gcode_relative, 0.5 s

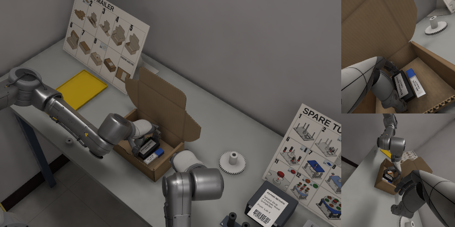R 565 -245 165, 25 9 -96, 34 93 17, 36, tips 14 25 134, 26 76 135, 7 77 135, -11 44 71. L 638 -15 28, 3 1 -100, -100 1 -3, 81, tips 10 -1 134, 26 -98 135, 7 -98 135, -11 -46 60. Base. Camera 61 -630 1202, 49 42 -76, 65 -76 0

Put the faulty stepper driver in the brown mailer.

T2 G91 G1 X-0.1 Y0.3 Z-7.8 A0.0 B0.0 C0.0 S67.2
T2 M100 (thumb) -0.1 19.3 -0.1
T2 M100 (index) -0.6 -10.0 -0.8
T2 M100 (middle) -0.1 -9.7 1.2
